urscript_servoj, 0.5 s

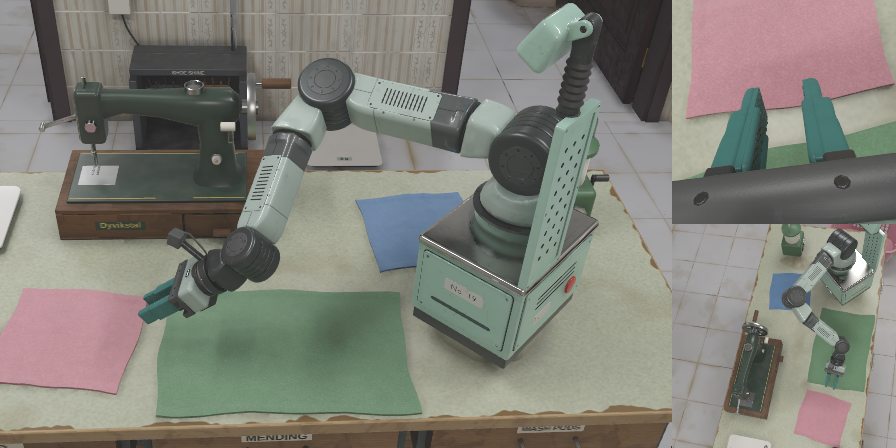R joints -11 87 62 102 27 -63 106, 417 453 888, 63 47 -61, 60 -80 1, 30. Camera -509 1120 1951, 49 -62 -61, -76 -65 5
servoj([-0.1894, 1.5197, 1.0741, 1.7839, 0.4737, -1.0967, 1.8468])
rq_move(175)

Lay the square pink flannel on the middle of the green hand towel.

servoj([-0.2661, 1.6171, 1.0417, 1.5567, 0.4225, -0.9852, 1.8320])
